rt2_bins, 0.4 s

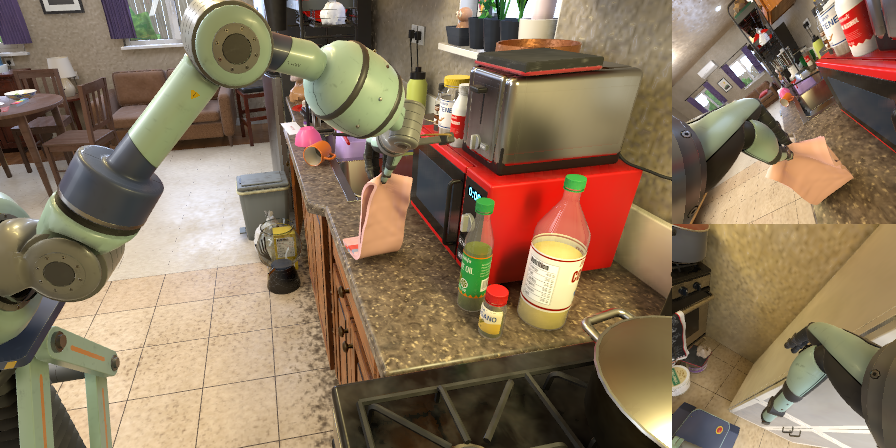R 315 4 362, 0 0 -100, 100 0 0, 96, tips 15 -12 123, 21 106 124, 4 106 125, -13 107 122. L -231 738 238, -32 -2 -95, 95 1 -32, 0, tips 15 -38 125, 21 -52 126, 3 -51 125, -12 -47 122. Camera 588 499 585, -87 14 -48, 18 98 -3

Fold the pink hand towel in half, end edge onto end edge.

0 128 128 128 128 128 128 0 128 128 128 128 128 128 128 128 128 128 128 128 176 129 79 129 133 129 255 128 128 128 128 128 128 128 128 128 128 128 128
